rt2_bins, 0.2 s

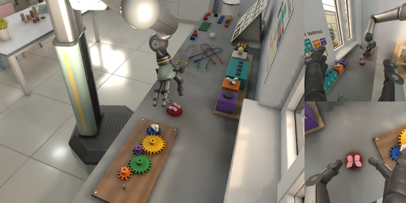R 420 -353 91, 32 -34 -88, -63 -77 7, 59, tips 0 -39 145, 23 99 132, 0 38 146, -23 102 129. L 482 122 412, 3 -100 -7, -99 -2 -12, 126, tips 0 76 145, 23 -74 147, 0 -74 147, -23 -74 147. Camera 349 -1119 714, -3 76 -65, 100 4 0

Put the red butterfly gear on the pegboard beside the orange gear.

0 129 129 120 127 127 127 133 128 128 128 128 128 128 128 128 128 128 128 128 128 128 128 128 128 128 0 128 128 128 128 128 128 128 128 128 128 128 128
